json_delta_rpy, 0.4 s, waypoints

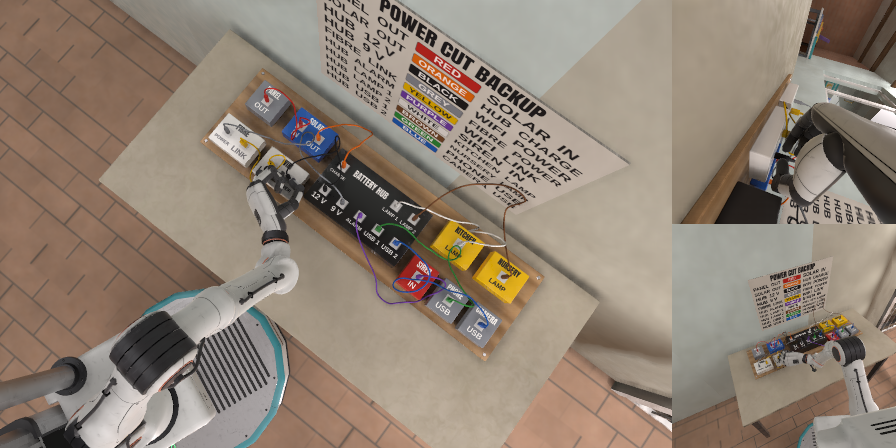R 643 332 64, 83 41 -39, -43 90 3, 4, tips 24 48 155, 25 86 156, 9 62 105, -14 57 94, -30 55 85. Base. Camera 592 -3 1277, 7 13 -99, 86 -51 0

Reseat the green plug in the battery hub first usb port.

{"arm": {"position": {"x": -8.2, "y": -2.1, "z": 2.0}, "rotation": {"roll": -0.4, "pitch": 0.4, "yaw": 0.2}, "thumb": {"thumb_x": 0.1, "thumb_y": 0.5, "thumb_z": -0.6}, "index": {"index_x": -0.1, "index_y": -0.7, "index_z": -0.3}, "middle": {"middle_x": -0.1, "middle_y": 0.4, "middle_z": 0.6}, "ring": {"ring_x": 0.0, "ring_y": 0.0, "ring_z": 0.1}, "little": {"little_x": 0.4, "little_y": 0.6, "little_z": -0.8}}, "base": {"forward": 0.3, "left": 0.6, "turn_left": 0.0}}
